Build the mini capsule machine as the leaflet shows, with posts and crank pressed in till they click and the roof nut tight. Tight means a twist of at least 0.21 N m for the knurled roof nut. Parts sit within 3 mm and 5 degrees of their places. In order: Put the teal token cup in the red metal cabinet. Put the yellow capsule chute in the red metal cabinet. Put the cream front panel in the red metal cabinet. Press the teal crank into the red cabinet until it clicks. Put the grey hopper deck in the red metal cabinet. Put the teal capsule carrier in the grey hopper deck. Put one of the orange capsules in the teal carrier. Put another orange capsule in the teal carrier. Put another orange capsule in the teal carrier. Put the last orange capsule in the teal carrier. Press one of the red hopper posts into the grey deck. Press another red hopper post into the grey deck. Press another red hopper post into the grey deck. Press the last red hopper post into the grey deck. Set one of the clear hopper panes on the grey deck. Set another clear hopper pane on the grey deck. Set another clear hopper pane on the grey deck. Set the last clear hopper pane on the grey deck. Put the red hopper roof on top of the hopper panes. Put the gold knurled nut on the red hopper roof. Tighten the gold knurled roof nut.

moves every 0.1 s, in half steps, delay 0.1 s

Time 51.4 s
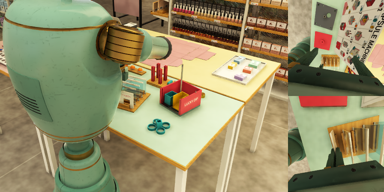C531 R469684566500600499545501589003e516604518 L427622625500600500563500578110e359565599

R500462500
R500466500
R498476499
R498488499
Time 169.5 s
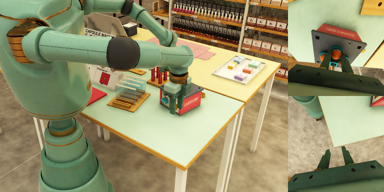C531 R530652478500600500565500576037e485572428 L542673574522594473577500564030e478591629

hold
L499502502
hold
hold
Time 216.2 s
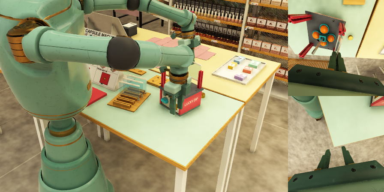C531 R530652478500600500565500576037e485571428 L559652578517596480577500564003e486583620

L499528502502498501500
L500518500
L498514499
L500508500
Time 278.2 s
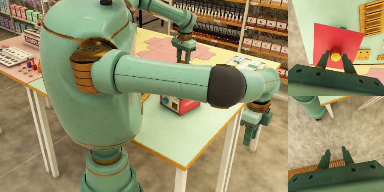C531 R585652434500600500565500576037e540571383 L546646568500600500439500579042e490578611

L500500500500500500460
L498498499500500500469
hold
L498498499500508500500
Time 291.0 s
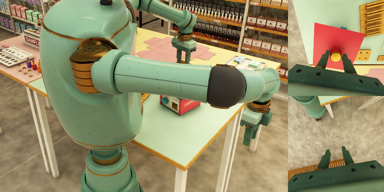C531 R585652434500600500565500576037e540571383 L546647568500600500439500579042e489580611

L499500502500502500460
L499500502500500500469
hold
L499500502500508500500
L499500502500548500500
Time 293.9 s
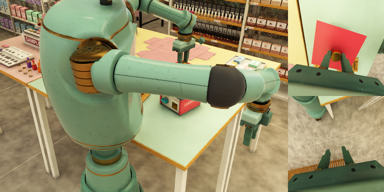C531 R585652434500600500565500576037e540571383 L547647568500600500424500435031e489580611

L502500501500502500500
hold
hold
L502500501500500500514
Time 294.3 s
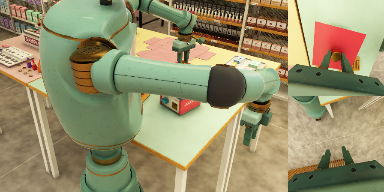C531 R585652434500600500565500576037e540571383 L547647568500600500423500436031e489580611

L502500501500500500511
hold
hold
L498498499500492500500
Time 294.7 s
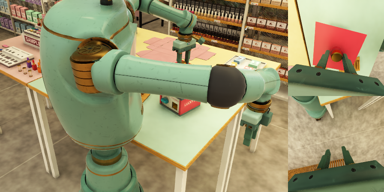C531 R585652434500600500565500576037e540571383 L547647569500600500423500436042e489580611

L498498499500454500500
L500500500500414500500
L500500500500394500500
L498498499501392498500
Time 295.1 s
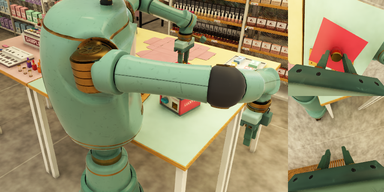C531 R585652434500600500565500576037e540571383 L547647569500600500448500414042e489580611

L497498500501392498500
L499500502500392500500
L500500500500392500500
L498500499500392500500
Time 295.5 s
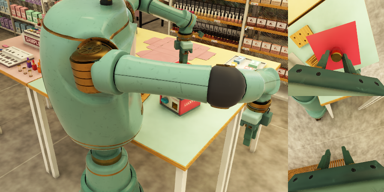C531 R585652434500600500565500576037e540571383 L547647569500600500527500404042e489580611

L498498499500390500500
L500498500500392500500
L500500500500392500500
L500500500500392500500
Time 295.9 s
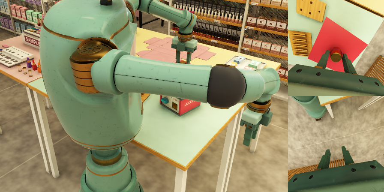C531 R585652434500600500565500576037e540571383 L547647569500600500589500454042e489580611

L497500500500392500500
L497500500500392500500
L498500499502392501500
L500498500502390501500
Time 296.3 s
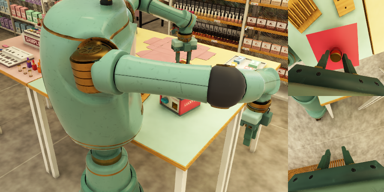C531 R585652434500600500565500576037e540571383 L547647569500600500594500534042e489580611

L500498500500390500500
L498500499500392500500
L498500499500392500500
L500498500501392498500
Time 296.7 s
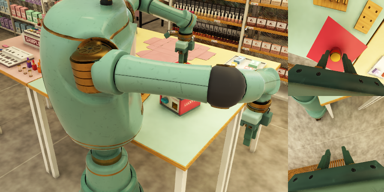C531 R585652434500600500565500576037e540571383 L546647569499600500539500592042e489580611

L500498500501392498500
L500500500500396500500
L500500500500420500500
L498498499500446500500
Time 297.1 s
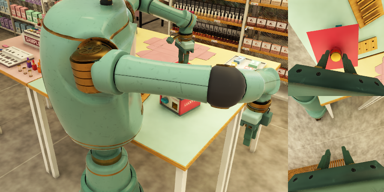C531 R585652434500600500565500576037e540571383 L547647568500600500461500592042e489580611

L498498499498472499500
hold
hold
hold
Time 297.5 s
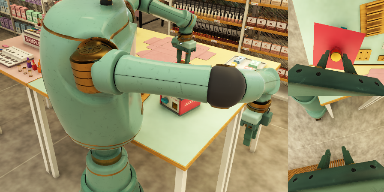C531 R585652434500600500565500576037e540571383 L547647568500600500439500579042e489580611

L500500500500500500460
L500500500500500500460
L497500500500500500460
hold
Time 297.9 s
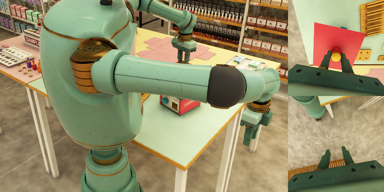C531 R585652434500600500565500576037e540571383 L547647568500600500439500579031e489580611

L497498500500526500500
L497498500500570500500
L497498500500602500500
L499500502500614500500
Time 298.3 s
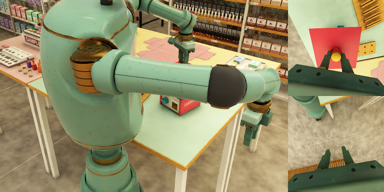C531 R585652434500600500565500576037e540571383 L547647568500600500468500595031e489580611

L499500502500616500500
L499500502500614500500
L497500503500614500500
L497500503500614500500
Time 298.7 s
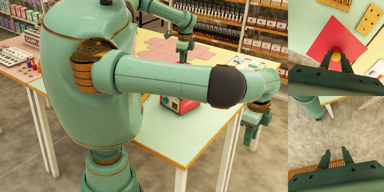C531 R585652434500600500565500576037e540571383 L547647568500600500551500586031e489580611

L497500503502614501500
L499500504502614501500
L499500504500614500500
L499500504500614500500
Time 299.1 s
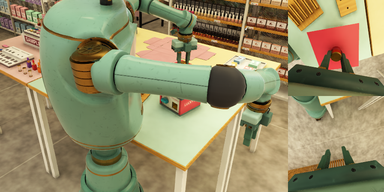C531 R585652434500600500565500576037e540571383 L547647568500600500598500519031e489581611

L500500506500614500500
L500500506500614500500
L502500504501614498500
L502500504501614498500
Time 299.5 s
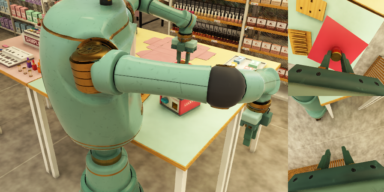C531 R585652434500600500565500576037e540571383 L547647568499600500579500439031e489580611

L502500504501614498500
L502498504501614498500
L503498503500614500500
L503500503500614500500
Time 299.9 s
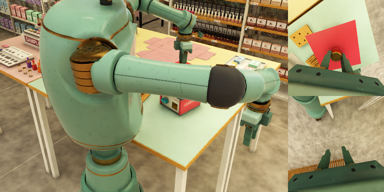C531 R585652434500600500565500576037e540571383 L547647568499600500506500400031e489580611

L503500503500614500500
L502500501500614500500
L502500501498590499500
L503500500498544499500
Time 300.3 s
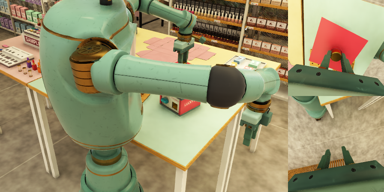C531 R585652434500600500565500576037e540571383 L547647568500600501430500428031e489581611

L503500500500512500500
hold
hold
L502500501500500500514
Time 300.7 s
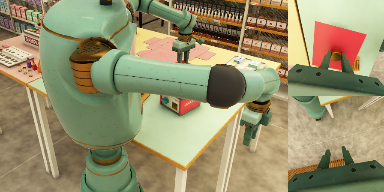C531 R585652434500600500565500576037e540571383 L547647568500600500423500436031e489581611

L502500501500500500511
hold
hold
L498498499500474500500
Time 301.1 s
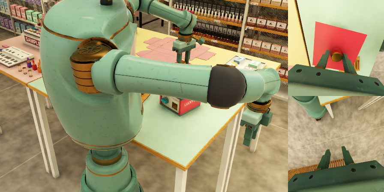C531 R585652434500600500565500576037e540571383 L547647569500600500423500436042e489581611

L498498499500432500500
L498500499500402500500
L500500500501392498500
L500498500501390498500
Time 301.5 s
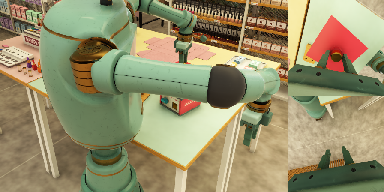C531 R585652434500600500565500576037e540571383 L547647569500600500466500406042e489581611

L498498499500390500500
L498500499500392500500
L500500500500392500500
L500500500500392500500
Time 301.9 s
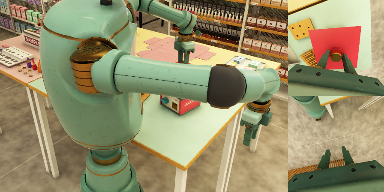C531 R585652434500600500565500576037e540571383 L547647569500600500546500411042e489581611

L499498502500392500500
L500498500501392498500
L498498499501392498500
L498500499500392500500
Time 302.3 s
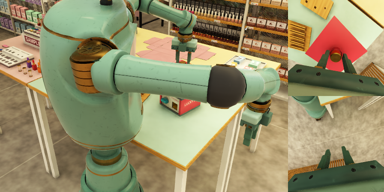C531 R585652434500600500565500576037e540571383 L547647569500600500596500473042e489581611

L500500500500390500500
L500500500500390500500
L499498502500392500500
L497498500500392500500
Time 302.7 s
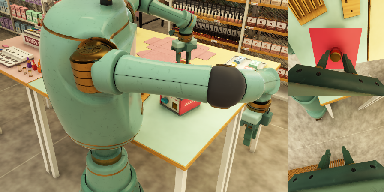C531 R585652434500600500565500576037e540571383 L547647569500600500585500553042e489581611

L498500499500392500500
L498500499500392500500
L500500500500392500500
L500500500500390500500
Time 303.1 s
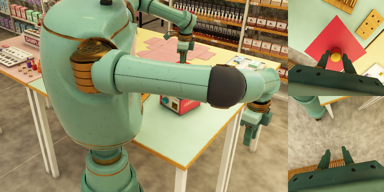C531 R585652434500600500565500576037e540571383 L546647569500600500520500598042e489581611

L498500499498390499500
L498498499498406499500
L499498502500434500500
L500498500500460500500
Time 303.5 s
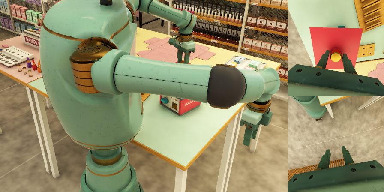C531 R585652434500600500565500576037e540571383 L546647568500600500449500586042e489580611

hold
hold
hold
L499500502500500500460
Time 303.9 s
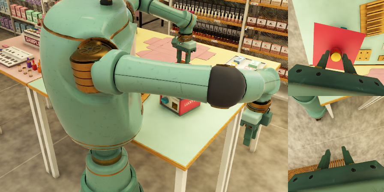C531 R585652434500600500565500576037e540571383 L547647568500600500439500579042e489580611

L499500502500500500460
L499500502500500500469
hold
L499500502500526500500
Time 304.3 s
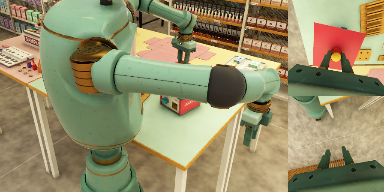C531 R585652434500600500565500576037e540571383 L547647568500600500439500579031e489580611

L499500502500570500500
L499500502500602500500
L499500502500612500500
L499500502500616500500
